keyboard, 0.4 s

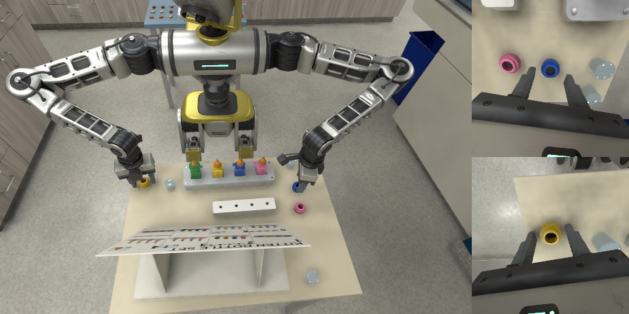R -301 759 446, 0 100 1, 96 0 26, 52. L 231 727 435, 0 100 0, 15 0 99, 52. Base. Camera 1614, 2 81 59, 100 -2 0

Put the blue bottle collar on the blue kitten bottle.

R> x26
